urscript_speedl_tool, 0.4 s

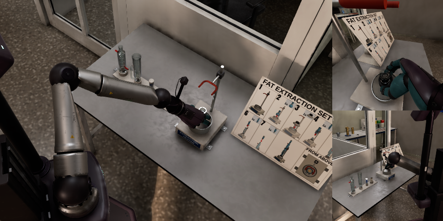R 186 1185 780, 35 82 45, 79 0 -62, 38, tips 15 19 124, 24 73 125, 6 73 125, -10 42 56, -22 41 51. Camera 1313, 3 83 56, 100 -3 0

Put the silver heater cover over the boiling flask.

speedl(in_tool([0.001, 0.001, -0.003, 0.00, 0.00, 0.00]), a=5)
rq_move(192)
set_thumb([0.000, 0.000, 0.000])
set_index([0.000, 0.000, 0.000])
set_middle([0.003, -0.001, -0.002])
set_ring([-0.001, 0.003, 0.000])
set_little([0.000, 0.000, 0.000])
